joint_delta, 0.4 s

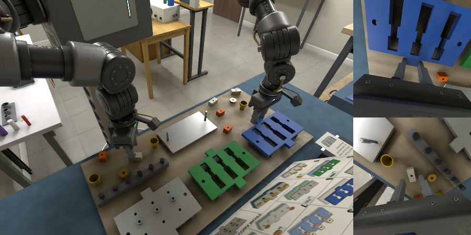R joints 99 24 -115 117 -67 -2 -46, 449 -174 67, 0 0 -100, 72 -69 0, 35. L joints 96 17 -126 64 -61 20 -48, 639 245 47, -1 0 -100, -15 -99 0, 29. Torso joints 780. Camera 799 -312 554, -52 48 -71, 68 73 -1

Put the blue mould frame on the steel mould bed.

R500501500501500500500500 L545524563679457437626471
